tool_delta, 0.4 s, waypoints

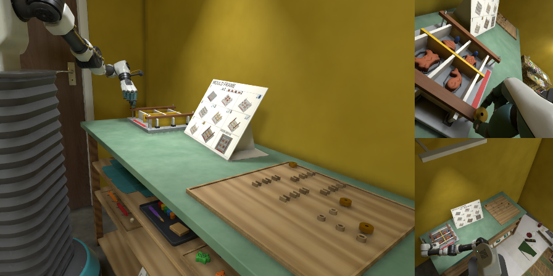R -403 250 1496, 0 100 0, 56 0 -83, 10, tips 16 29 124, 15 65 125, 6 44 63, -10 43 56, -22 42 51. Base. Camera 1126, 1 27 96, 100 -5 0

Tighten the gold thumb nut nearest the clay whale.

R500500501500500492490t500501500i500498500m500500500r500499501l500500500 B500500500
